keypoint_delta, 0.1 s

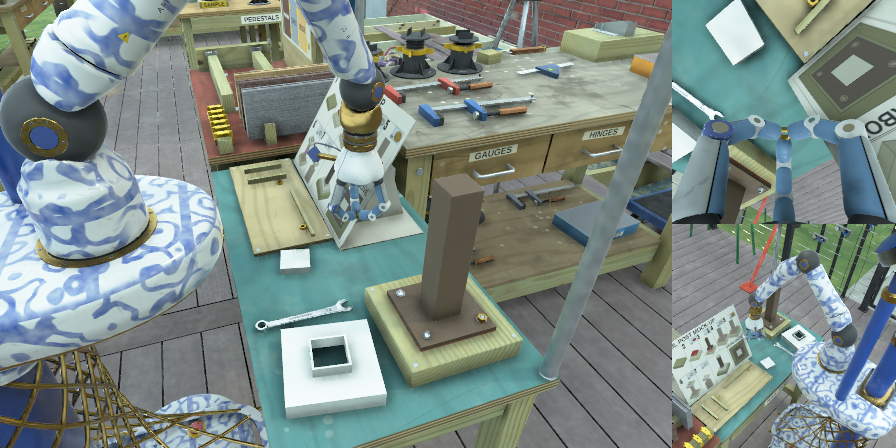R 32 491 724, -3 100 -2, 81 3 58, 9, tips 0 -12 132, 11 7 132, -11 6 132. Base. Camera 1349, -1 57 82, 100 2 0

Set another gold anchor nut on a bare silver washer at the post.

R540498466505501502491500492t500503498i496498498m504498498 B500500500
